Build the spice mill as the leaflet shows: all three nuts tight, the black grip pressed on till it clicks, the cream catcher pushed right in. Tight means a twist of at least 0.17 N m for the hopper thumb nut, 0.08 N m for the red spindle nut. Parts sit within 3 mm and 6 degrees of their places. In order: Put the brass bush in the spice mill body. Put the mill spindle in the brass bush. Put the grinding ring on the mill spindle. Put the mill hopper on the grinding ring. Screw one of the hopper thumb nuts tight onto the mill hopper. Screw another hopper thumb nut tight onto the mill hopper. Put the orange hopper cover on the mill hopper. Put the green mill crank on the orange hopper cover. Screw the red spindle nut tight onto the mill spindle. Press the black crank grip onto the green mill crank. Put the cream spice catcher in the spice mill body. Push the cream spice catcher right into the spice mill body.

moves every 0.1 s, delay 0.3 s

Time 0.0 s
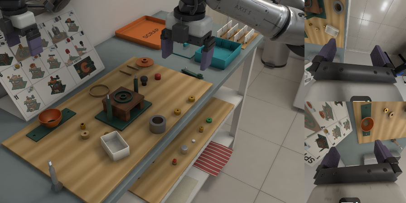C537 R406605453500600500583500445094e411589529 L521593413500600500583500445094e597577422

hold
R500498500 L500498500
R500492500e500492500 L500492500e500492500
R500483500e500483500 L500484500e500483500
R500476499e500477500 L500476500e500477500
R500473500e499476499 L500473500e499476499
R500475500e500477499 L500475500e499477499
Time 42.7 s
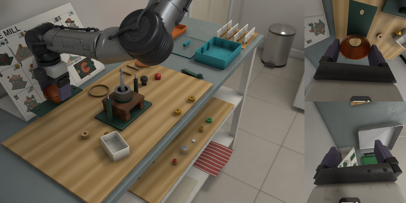C537 R377580401500600500585500447094e379564477 L428636443499600500582501443077e499575405

L547469513e524499486
L548472514501500499500e524501489
L549476514e524502491
L549483514
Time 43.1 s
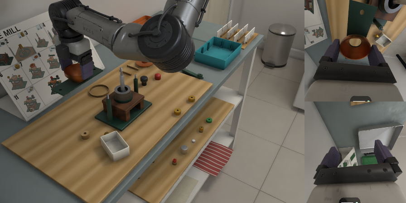C537 R377580401500600500585500447094e379564477 L446620448499600500582501443077e510574397

L545491513
L533504510
L520517507
L509532503
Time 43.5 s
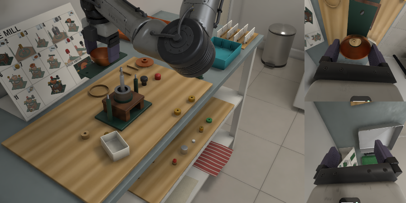C537 R377580401500600500585500447094e379563477 L466610454499600501582501443077e521575393

L503541501e514508506
L501538500e510507505
L500528500e506505504
L500514500
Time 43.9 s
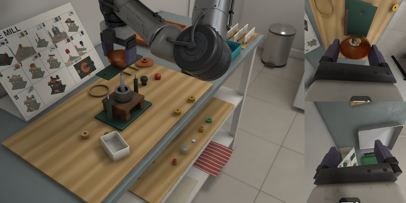C537 R377580401500600500585500447094e379563477 L476617457500600501582501443077e529578395

L500504500
hold
hold
L500501500
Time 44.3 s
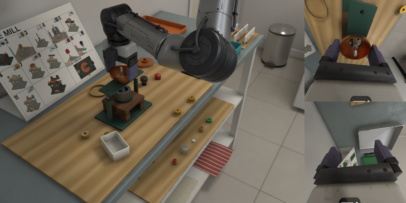C537 R377580401500600500585500447094e379563477 L476629457500600501582501443077e532581397

L500503500
L500505500499499500500
L500505500
L500505500500500500500
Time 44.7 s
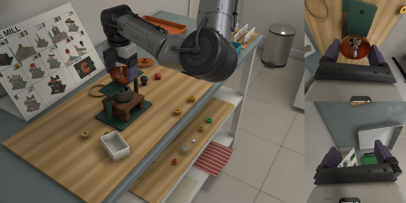C537 R377580401500600500585500447094e379563477 L476630457500600501582501443077e532581397

L500504500
L500502500
hold
hold
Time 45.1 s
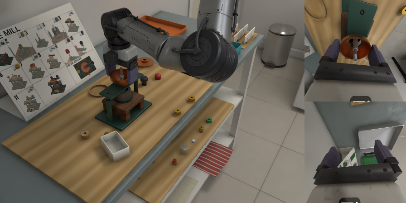C537 R377580401500600500585500447094e379563477 L476633457500600501583500444077e532582397

hold
L500506500
L500511500
L500510500
L499505499
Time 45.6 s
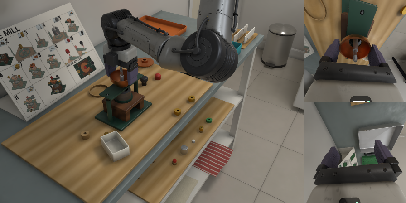C537 R377580401500600500585500447094e379563477 L476633457500600501583500444077e532582398

hold
hold
L500500499
hold
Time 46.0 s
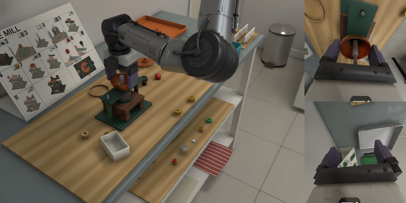C537 R377580401500600500585500447094e379563477 L476637457500600501583500444077e533583399

L500501499500500500514
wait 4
L500500500
L500498500
L500489500
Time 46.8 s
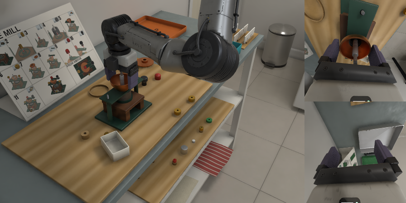C537 R377580401500600500585500447094e379563477 L476637457500600501583500444088e533583398

L501479500e496494494
L505467500e497491490
L511461500e500491489
L520466499
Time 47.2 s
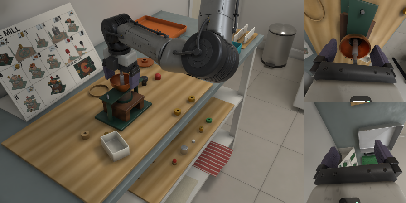C537 R377580401500600500585500447094e379563477 L476635457500600501583500444091e533582398

L530478498
L540494497500498500500
L547508497500495500500
L548520497500494500500e550497499
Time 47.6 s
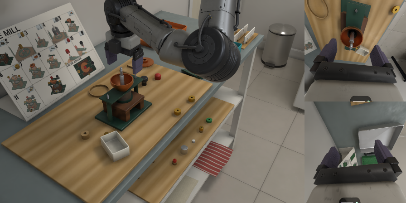C537 R377580401500600500585500447094e379564477 L480621457500600501583501444091e534579394

L546528497500493499500e549495501
L542534497499492499500e548496505
L539538498499492500500e544496509
L535542498500493500500e537497509
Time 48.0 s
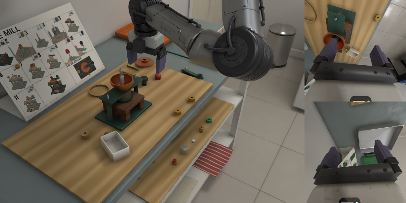C537 R377580401500600500585500447094e379564477 L499623455499600501586501448091e551578392

L530544497500493500500e530498510
L523546498500493500500e519502512
L516546499500494500500e510506512
L508538500e502508510
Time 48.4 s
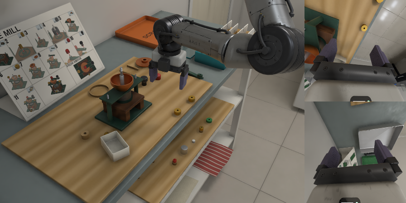C537 R377580401500600500585500447094e379563477 L515639454500600500591500458091e570576395

L503526500500499500500e498507507
L500513500
hold
hold
